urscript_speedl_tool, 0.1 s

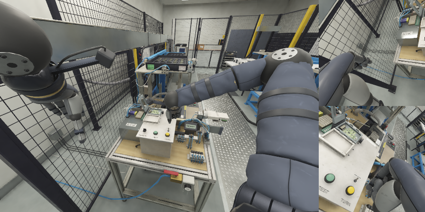R 60 405 508, 0 100 1, 19 -1 98, 0, tips 21 44 80, 17 48 124, 6 44 74, -10 40 66, -22 38 60. L -210 198 240, 0 100 0, 54 0 -84, 96, tips 15 12 123, 21 -106 124, 4 -106 125, -13 -107 122, -28 -104 102. Camera 1377, 0 51 86, 100 0 0

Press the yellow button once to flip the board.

speedl(in_tool([-0.057, -0.045, -0.140, 0.00, 0.00, 0.00]), a=5) # right
rq_move(255) # right
set_thumb([0.000, 0.000, 0.000]) # right
set_index([0.000, 0.000, 0.000]) # right
set_middle([0.000, 0.000, 0.000]) # right
set_ring([0.000, 0.000, 0.000]) # right
set_little([0.000, 0.000, 0.000]) # right
speedl(in_tool([0.000, 0.000, 0.000, 0.00, 0.00, 0.00]), a=5) # left
rq_move(0) # left
set_thumb([0.000, 0.000, 0.000]) # left
set_index([0.000, 0.000, 0.000]) # left
set_middle([0.000, 0.000, 0.000]) # left
set_ring([0.000, 0.000, 0.000]) # left
set_little([0.000, 0.000, 0.000]) # left
